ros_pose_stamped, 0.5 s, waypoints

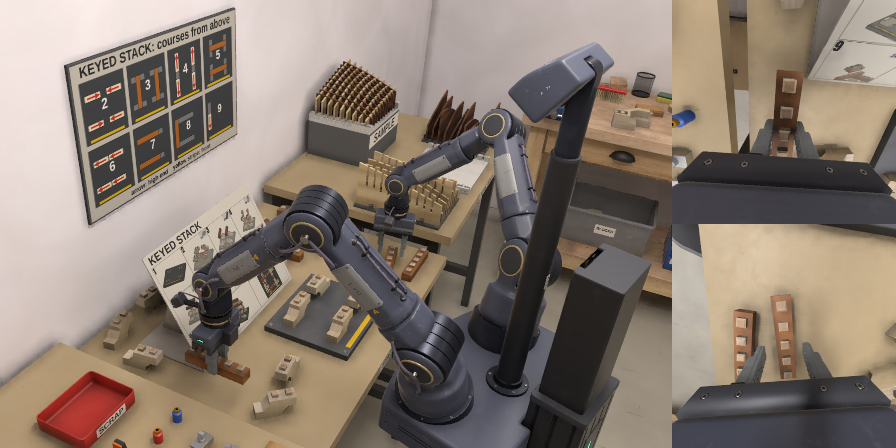R 498 -292 60, 0 -1 -100, 88 48 0, 52. L 461 381 90, 0 0 -100, 28 -96 0, 29. Base. Camera -399 1062 1105, 54 -66 -52, -75 -66 6
right_pose: {position: {x: 0.4984, y: -0.2921, z: 0.0602}, orientation: {x: 0.511, y: 0.860, z: -0.002, w: 0.003}}
right_gripper: {position: 0.0521}
left_pose: {position: {x: 0.4608, y: 0.3811, z: 0.0897}, orientation: {x: 0.990, y: 0.141, z: 0.002, w: 0.001}}
left_gripper: {position: 0.0289}
base: {forward: 0.0000, left: 0.0000, turn_left: 0.000}

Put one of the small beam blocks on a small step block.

right_pose: {position: {x: 0.4985, y: -0.2923, z: 0.0601}, orientation: {x: 0.511, y: 0.859, z: -0.002, w: 0.003}}
left_pose: {position: {x: 0.4564, y: 0.2931, z: 0.1182}, orientation: {x: 0.990, y: 0.140, z: 0.000, w: 0.001}}
left_gripper: {position: 0.0002}
